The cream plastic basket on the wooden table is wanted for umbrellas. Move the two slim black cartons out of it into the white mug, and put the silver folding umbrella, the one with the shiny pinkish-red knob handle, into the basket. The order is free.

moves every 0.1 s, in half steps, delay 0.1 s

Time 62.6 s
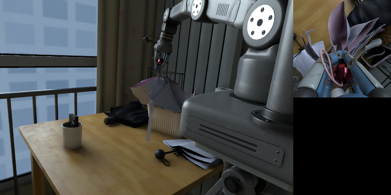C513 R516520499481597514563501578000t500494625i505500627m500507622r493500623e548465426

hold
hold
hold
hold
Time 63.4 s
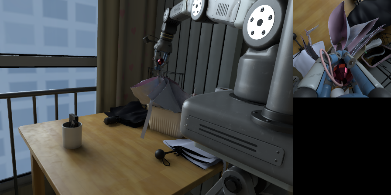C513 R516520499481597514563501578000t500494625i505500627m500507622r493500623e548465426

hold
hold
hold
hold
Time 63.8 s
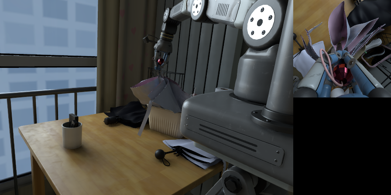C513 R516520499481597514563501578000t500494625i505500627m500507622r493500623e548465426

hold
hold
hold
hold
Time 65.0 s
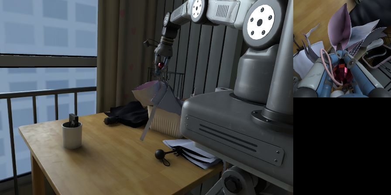C513 R517526500481597514563501578000t500494625i505500627m500507622r493500623e548466426

R508528502
R506518501
R504508499
hold
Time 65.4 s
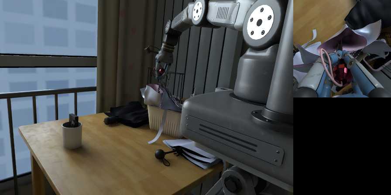C513 R518532501480597514563501578000t500494625i505500627m500507622r493500623e549468427

hold
hold
hold
hold
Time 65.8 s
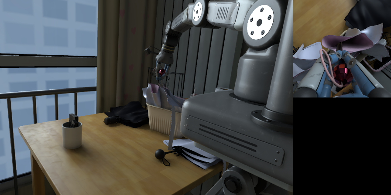C513 R519533501480597515563501578000t500494625i505500627m500507622r493500623e549468427

hold
hold
hold
hold
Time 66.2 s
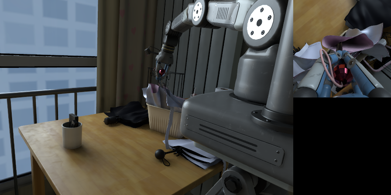C513 R519533501480597515563501578000t500494625i505500627m500507622r493500623e549468427

hold
hold
hold
hold
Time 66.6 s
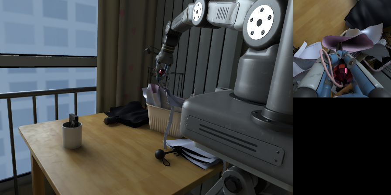C513 R519533501480597514563501578000t500494625i505500627m500507622r493500623e549468427

hold
hold
hold
hold
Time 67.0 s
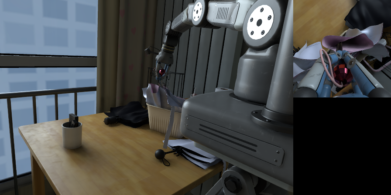C513 R519533501480597514563501578000t500494625i505500627m500507622r493500623e549468427

hold
hold
R504502499
R510510502502502500500
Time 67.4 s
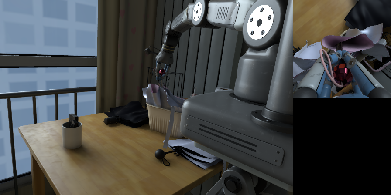C513 R519533501480597514563501578000t500494625i505500627m500507622r493500623e549468427

R515520505
R519526506502500498500
R523530507502500498500
R523530507504500499500
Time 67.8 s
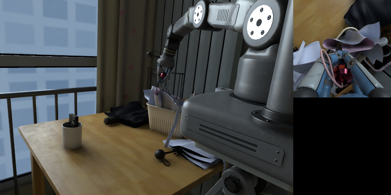C513 R521537502480597516563501577000t500494625i505500627m500507622r493500623e550470428

R521524509
R517518506
R514514503
R512508503
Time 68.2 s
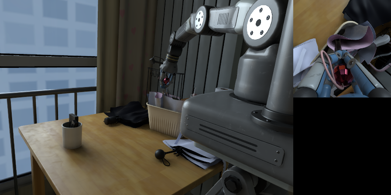C513 R525543504480597517563499577000t500494625i505500627m500507622r493500623e552474429

R508504502
hold
hold
hold
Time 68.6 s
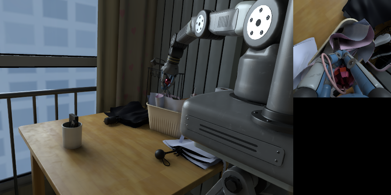C513 R527545505481597517563499577000t500494625i505500627m500507622r493500623e553477429

hold
hold
hold
hold
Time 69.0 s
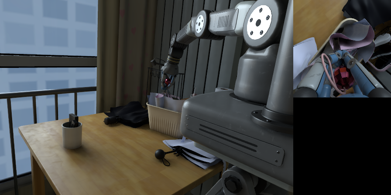C513 R527545505481597517563499577000t500494625i505500627m500507622r493500623e553477429

hold
hold
hold
hold
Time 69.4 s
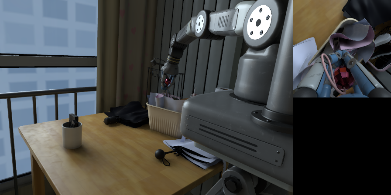C513 R527545505481597517563499577000t500494625i505500627m500507622r493500623e553477429

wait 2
Rt500510494i484500492m500492496r510500495
Rt500496499i501500499m500506500r495500500
Rt500471501i526500501m500529503r471500503
Rt500459499i544500497m500542501r457500500
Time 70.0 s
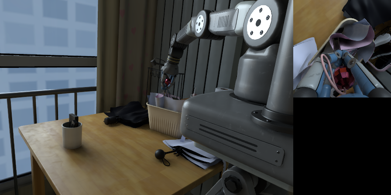C513 R527545505481597517563499577005t500491625i506500627m500510622r492500623e553477429

Ri544500496m500538500r456500499
Rt500477497m500524498r472500497
Rt500490498r488500498
Rr498500499
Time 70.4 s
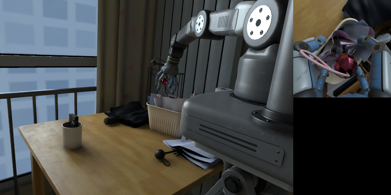C513 R527545505481597517563499577085t500451624i548500624m500549624r449500623e553477429

hold
hold
R501496496
R501488496
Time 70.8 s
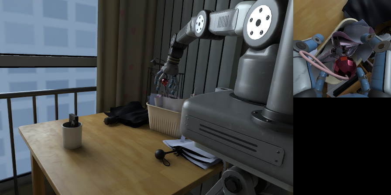C513 R527545505481597517563499577090t500448623i552500623m500551623r448500623e553477429

R502476498
R502456498
R503440497
R503430495
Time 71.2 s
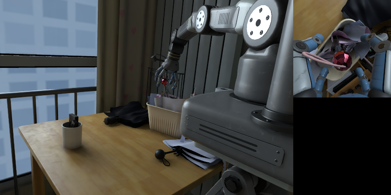C513 R527539505481597517563499577090t500448623i552500623m500551623r448500623e553473429

R504426491
R506426481
R512428464
R517440440
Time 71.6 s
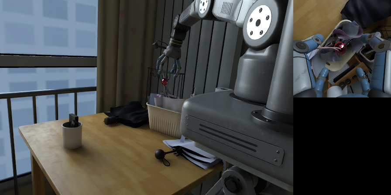C513 R527523502481597518563499577090t500448623i552500623m500551623r448500623e553462426

R523454423
R521466423500500500500
R518474436
R511484457
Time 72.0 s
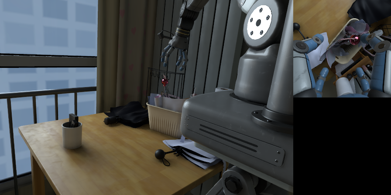C513 R532514488480596519563498577090t500448623i552500623m500551623r448500623e557439415

R508490475
R505494487
hold
hold
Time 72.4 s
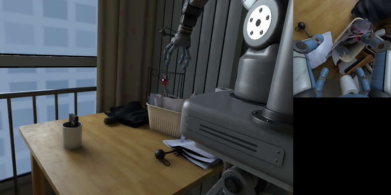C513 R533513483481596518563498577090t500448623i552500623m500551623r448500623e558433410

hold
hold
hold
hold
